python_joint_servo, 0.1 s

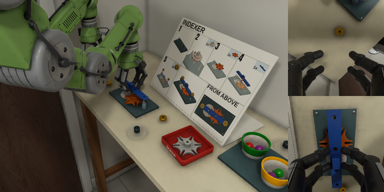R joints -38 21 21 59 135 127 -7, 483 114 62, 0 0 -100, -100 1 0, 18, tips 18 -17 145, 18 16 145, -18 17 145, -18 -17 145. L joints 19 -6 32 93 105 165 123, 435 323 101, 0 0 -100, -79 -61 0, 51, tips 18 34 147, 18 -33 147, -18 -33 146, -18 33 146. Torso joints 818. Base. Camera 63 -575 569, 47 68 -56, 82 -58 -1
right.servo_j([-0.659, 0.374, 0.370, 1.029, 2.353, 2.221, -0.124])
right.gripper.move(0.018)
right.move_thumb(0.018, -0.017, 0.145)
right.move_index(0.018, 0.016, 0.145)
right.move_middle(-0.018, 0.017, 0.145)
right.move_ring(-0.018, -0.017, 0.145)
left.servo_j([0.338, -0.103, 0.551, 1.617, 1.827, 2.880, 2.143])
left.gripper.move(0.051)
left.move_thumb(0.018, 0.034, 0.147)
left.move_index(0.018, -0.033, 0.147)
left.move_middle(-0.018, -0.033, 0.146)
left.move_ring(-0.018, 0.033, 0.146)
torso.move(0.818)
base.move(0.000, 0.000, 0.000)

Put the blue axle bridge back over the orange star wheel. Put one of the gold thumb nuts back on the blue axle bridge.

right.servo_j([-0.661, 0.378, 0.361, 1.026, 2.360, 2.209, -0.112])
right.gripper.move(0.003)
right.move_thumb(0.018, 0.001, 0.137)
right.move_index(0.018, -0.012, 0.131)
right.move_middle(-0.018, -0.009, 0.133)
right.move_ring(-0.018, 0.012, 0.130)
left.servo_j([0.336, -0.109, 0.564, 1.612, 1.824, 2.882, 2.143])
left.move_thumb(0.018, 0.033, 0.147)
left.move_ring(-0.018, 0.034, 0.146)
